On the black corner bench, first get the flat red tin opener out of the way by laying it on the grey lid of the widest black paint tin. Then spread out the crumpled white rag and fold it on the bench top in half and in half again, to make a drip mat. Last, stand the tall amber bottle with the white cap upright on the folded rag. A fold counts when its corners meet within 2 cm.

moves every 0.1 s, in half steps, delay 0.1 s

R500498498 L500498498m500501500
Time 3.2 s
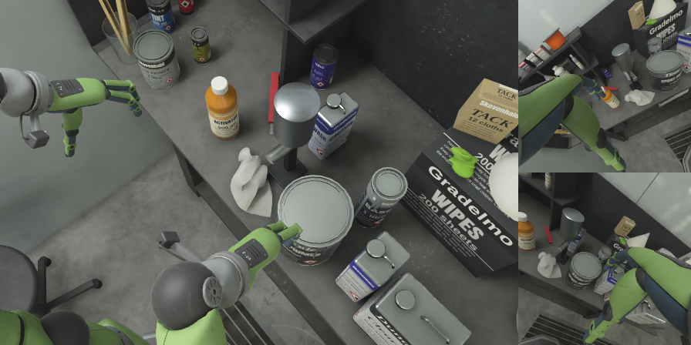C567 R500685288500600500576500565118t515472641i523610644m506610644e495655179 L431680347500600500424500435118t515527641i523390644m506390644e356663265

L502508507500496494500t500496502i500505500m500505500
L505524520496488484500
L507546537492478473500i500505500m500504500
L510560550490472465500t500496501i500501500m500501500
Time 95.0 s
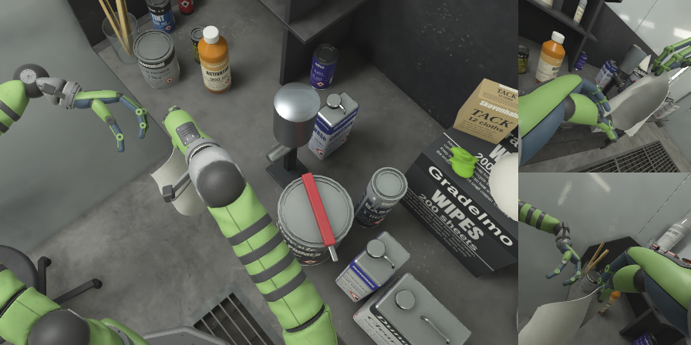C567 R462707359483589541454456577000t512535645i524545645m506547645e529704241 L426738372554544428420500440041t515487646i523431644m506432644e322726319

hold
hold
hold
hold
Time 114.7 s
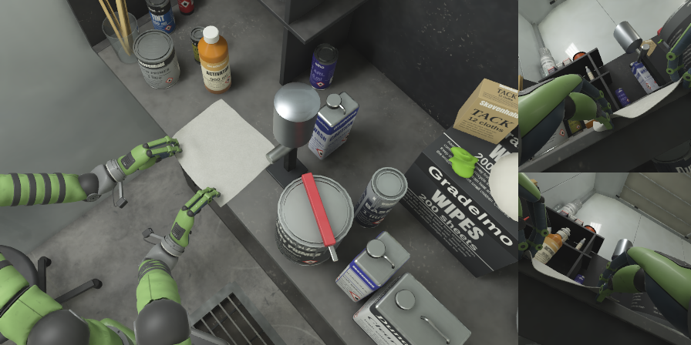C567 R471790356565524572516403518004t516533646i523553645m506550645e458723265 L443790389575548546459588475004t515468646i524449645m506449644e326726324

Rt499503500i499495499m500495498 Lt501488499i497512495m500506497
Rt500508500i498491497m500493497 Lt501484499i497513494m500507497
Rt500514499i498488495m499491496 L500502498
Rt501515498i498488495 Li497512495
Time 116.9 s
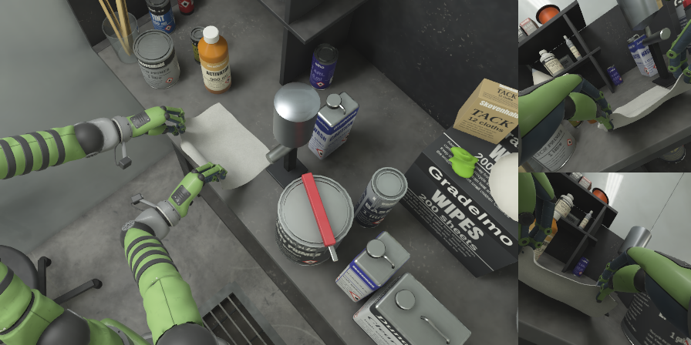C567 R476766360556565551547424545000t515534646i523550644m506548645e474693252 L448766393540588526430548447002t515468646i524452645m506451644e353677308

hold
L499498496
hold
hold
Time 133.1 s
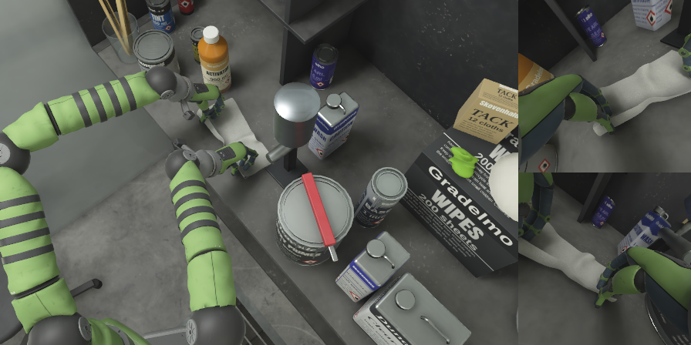C567 R488785374517598505581483556015t515525647i523554644m506556644e483715264 L464785414494600496419493442015t515473647i523444644m506444643e368715348

Rt500504500i500494500m500495500 Lt499495499i500505500m500505500
Rt500504500i500494500m500495500 Lt499495499i500505500m500505500
Rt500504499i500494499m500495499 Lt500495499i500505500m500505500
Ri500493499m500494499 Lt500499500i500506500m500505500
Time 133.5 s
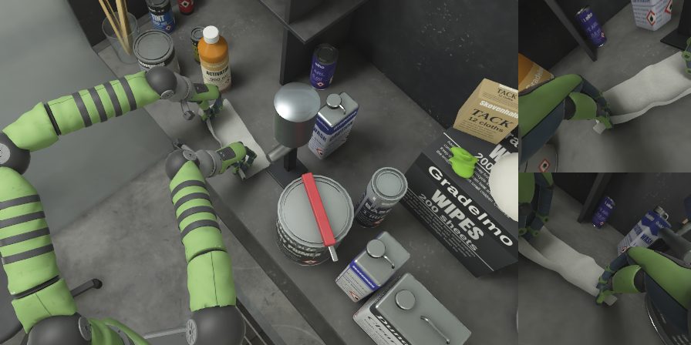C567 R488785374517598506581483556004t515530647i524547645m506550644e483715264 L464785414494600496419493442003t515467646i523449644m506449644e368715348

Rt500499500 Li500505499m500506499
Ri499498499m500494500 Lt500496500i499504498m500503499
Rt500507500i497494497m500498499 Lt500489499i498506496m500503497
Rt501514500i497492496m499498498 Lt501483498i497509495m499504496
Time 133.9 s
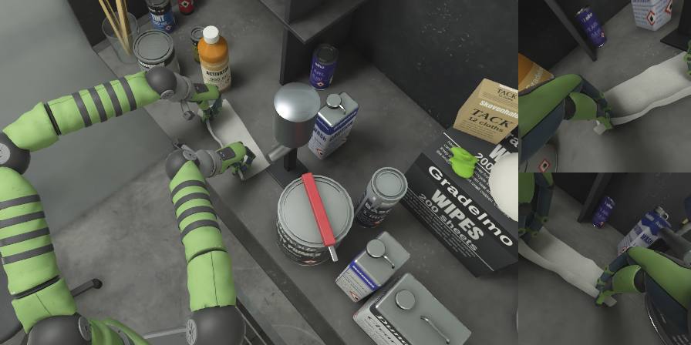C567 R488785374517598506581483556003t515527646i525544645m506546645e483715264 L464785414494600496419493442002t515469646i524452645m507452645e368715348

Rt501519499i496489495m499497497 Lt501482498i497510495m499506496
hold
Li498511495
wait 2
R495494495504502493500 L495492495504502493500
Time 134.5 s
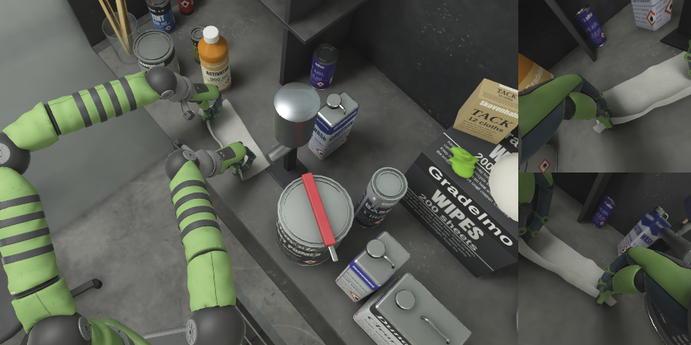C567 R488785374517598505581483556002t514528647i523544645m506547644e483715264 L464785414494600496419493442001t515467646i523451644m506450645e368715348

R490490491510502486500e487494501 L491488494508506484500
R479484486514504479500 L484484492515508475500
R475484485517504475500 L480484489518510469500
R473486485517506471500 L478486488519512466500
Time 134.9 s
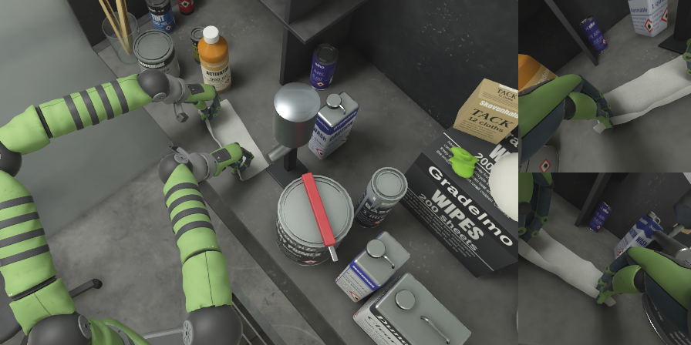C567 R487783374525596510580474554002t514529647i523544645m506547644e482713263 L463783414503600501417503444001t515467646i523451644m506450645e362715346

R471488484518506469500 L478488488519512464500
R469490484518506469500 L478492490519512464500
R468496482518506469500 L476494488519512464500
R468500482518506469500 L476498490517512465500
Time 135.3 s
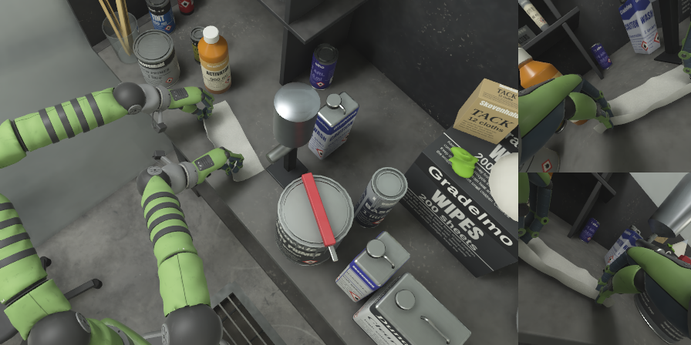C567 R482781372543588519575453547002t514529647i523544645m506547644e472711262 L461781413526596512417528453001t515467646i523451644m506450645e347723341

R466504481518506469500 L474502489517512465500
R464508481517506471500 L474508489519512466500
R462514480517506471500 L472514489519510466500e454664468
R467514483517506475500 L476514490516508469500e469642467
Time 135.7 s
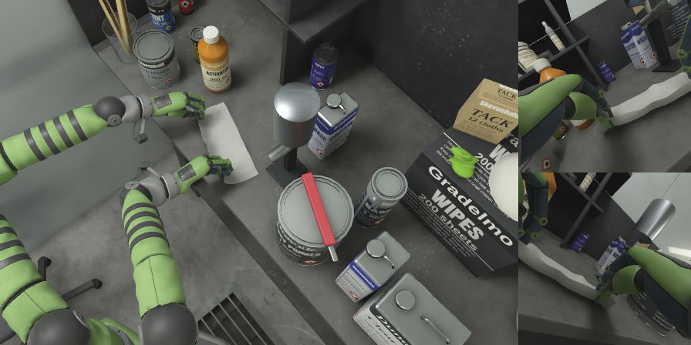C567 R477781369560576527566435538002t514529647i523544645m506547644e461715263 L457781412548586520422552464001t515467646i523451644m506450645e334746336

R473512485513504481500 L480512491512508476500e483612471
R486506490507504487500 L489508493507504487500
L497502495503502495500
hold
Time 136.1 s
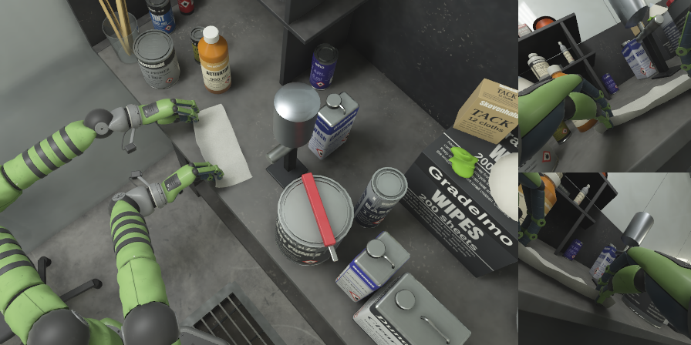C567 R472783367570565531557424530002t514529647i523544645m506547644e453721264 L454783411562575525431566472001t515467646i523451644m506450645e329766331

R501498496
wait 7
Rt502514499i498492495m500497497 Lt501487499i498508496m500505497
Rt501505500i500503498m500504498 L499496496t500497500i499500498m500499498e500500500
R499496498t501496500i500514499m500511499 Lt500508501i500492499m500493499e498494500
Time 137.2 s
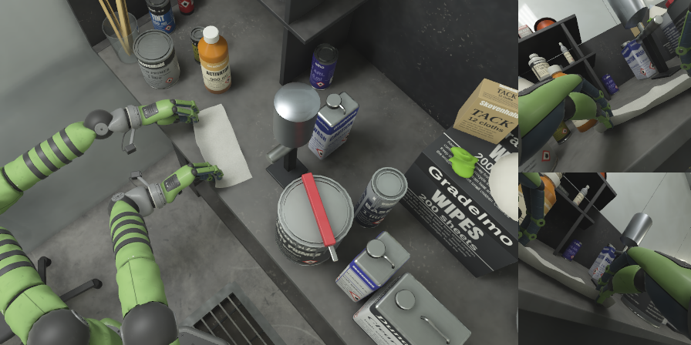C567 R472783367571564531557423530002t514529646i523544645m506548644e453722264 L454783411562574525431567472002t515467646i523451644m506450645e329767331

Rt500491500i500515499m500511499 Lt500511500i500491499m500492499
Rt500490500i499513500m500509501 Lt500512500i500491500m500493500
Rt500495500i500505500m500503500 Lt500505500i500496500
Rm500501500
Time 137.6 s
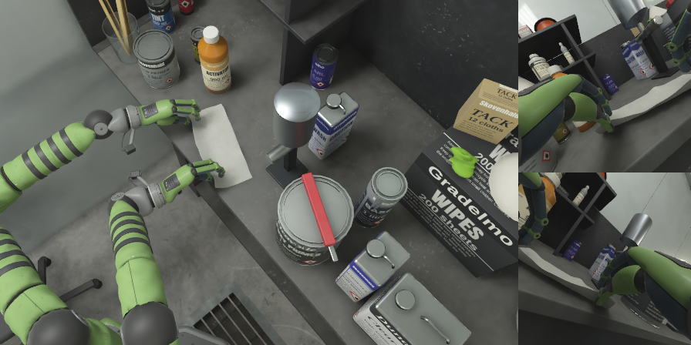C567 R472783367571564531557423529024t515522647i523561643m506561643e452722264 L454783410562574525431567472020t515476646i523441643m506441643e329766331

hold
R499498496
hold
R495494495 L495492495
R490490491 L489488493
R484484488 L484484492
R479480484 L480480489
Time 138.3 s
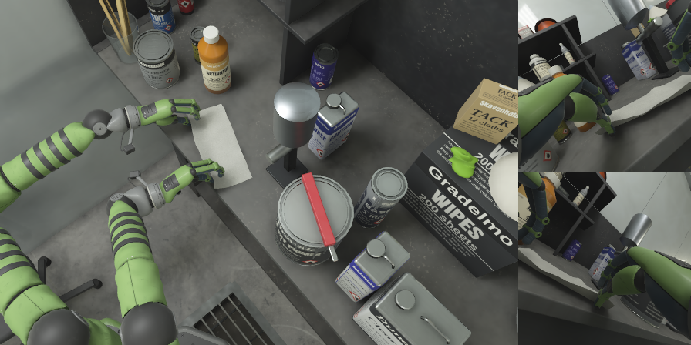C567 R471782367571564531557423530024t515522647i523561643m506561643e452721263 L453782410562574525431567472022t515477647i523440643m506440643e328766330

R482472475498490501500 L484474490497498505500
R487462460495476505500 L490468491490492514500e493414502
R495450445494464507500e548374450 L500464494486488521500e502378509
R500446434492454508500e566362434 L509466496483484529500e521354514
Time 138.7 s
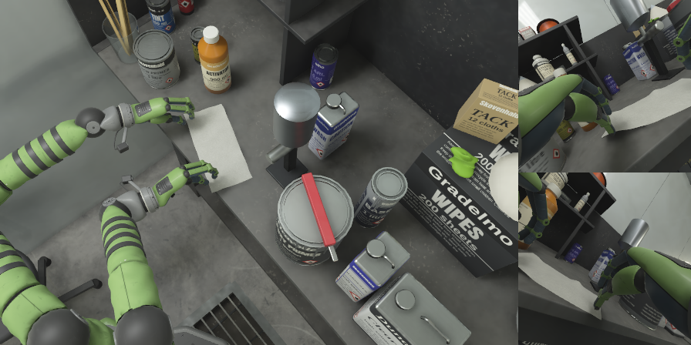C567 R468778363568565534555424534024t515522647i523561643m506561643e453712260 L450779409559577524429564469022t515477647i523440643m506440643e326758329

R506440427489448510500 L519468499479482534500e541344518
R517444418487444511500 L532478502476478539500e567348527
R529442408487440511500 L549486504473474543500e600352537
R536444404487438511500 L560496507470472546500
